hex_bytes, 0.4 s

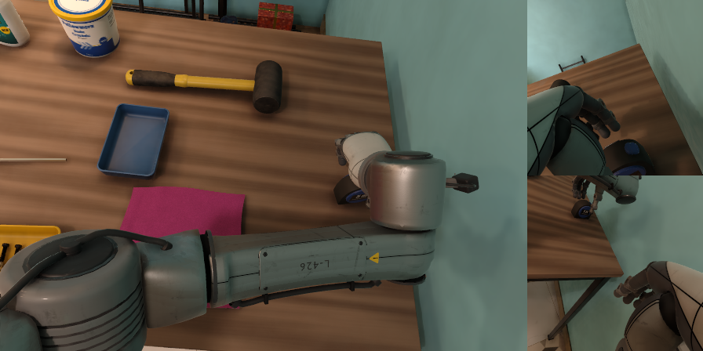R 64 472 -145, 0 100 0, 75 0 66, 104, tips 9 -10 133, 25 112 135, 7 113 135, -11 113 131. L 227 549 302, 21 98 4, 20 0 -98, 69, tips 12 -8 134, 25 -93 135, 6 -94 135, -11 -95 131. Camera 1414, 8 87 48, 100 -9 0

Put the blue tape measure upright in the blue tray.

8008008008008008000008008008008008008008008008008008008007DB80189380080080054C80682A7F38007DA8008007F4800800800800
